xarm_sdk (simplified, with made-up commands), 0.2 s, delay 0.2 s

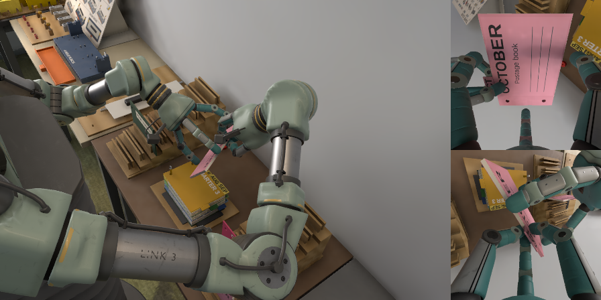R 518 -84 272, -7 57 -82, 53 72 45, 0, tips 0 -6 145, 11 7 146, -5 2 145. L 499 -47 240, 44 -73 -53, -47 32 -83, 137, tips 0 77 146, 66 -38 147, -66 -38 146. Base. Camera 137 -542 870, 43 53 -73, 81 -58 5
right.set_servo_cartesian([518.3, -84.0, 271.5, 151.1, -20.5, 154.7])
right.set_gripper_position(1)
right.move_thumb(0.0, -6.2, 145.4)
right.move_index(10.5, 6.7, 146.1)
right.move_middle(-5.1, 1.8, 145.1)
left.set_servo_cartesian([499.3, -46.7, 239.8, -122.5, -11.6, -141.6])
left.set_gripper_position(822)
left.move_thumb(0.0, 77.2, 146.4)
left.move_index(66.2, -38.2, 146.7)
left.move_middle(-66.1, -38.4, 146.5)
base.move(0.0, 0.0, 0.0)

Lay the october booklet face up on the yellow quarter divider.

right.set_servo_cartesian([518.1, -84.3, 272.0, 151.2, -20.6, 154.8])
right.set_gripper_position(173)
right.move_thumb(0.0, 16.9, 129.1)
right.move_index(-20.1, -11.7, 120.6)
right.move_middle(23.8, -13.7, 119.7)
left.set_servo_cartesian([504.3, -55.1, 234.3, -122.2, -11.5, -142.0])
left.set_gripper_position(825)
left.move_thumb(0.0, 76.5, 146.5)
left.move_index(66.0, -37.7, 146.3)
left.move_middle(-66.2, -37.9, 146.8)
base.move(0.2, -0.1, 0.0)
